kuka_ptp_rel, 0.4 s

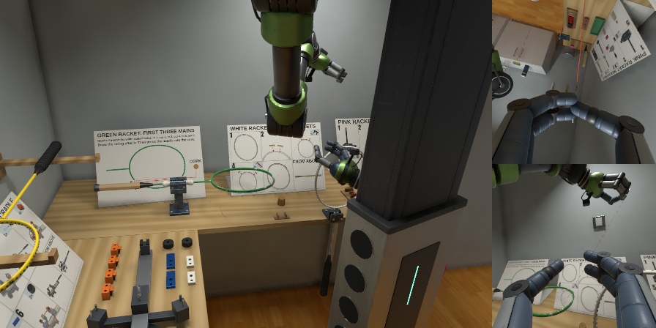R joints -95 -40 95 -122 -71 -147, 293 -115 1112, 96 -3 29, -3 -100 0, 29, tips 0 -24 145, 12 22 146, -12 22 146. L joints -42 24 99 18 -66 -125, 457 -307 1289, -26 -79 -55, 96 -24 -12, 0, tips 0 5 128, 12 -5 130, -12 -4 130. Torso joints 845. Base. Camera -555 660 1561, 79 -45 -42, -49 -87 3

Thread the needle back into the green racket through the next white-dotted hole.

R: PTP_REL {A1 -0.06, A2 0.00, A3 0.00, A4 0.04, A5 -0.04, A6 -0.04}
R: GRIP(28.7)
L: PTP_REL {A1 -0.40, A2 1.52, A3 -0.55, A4 -0.13, A5 -1.48, A6 0.40}
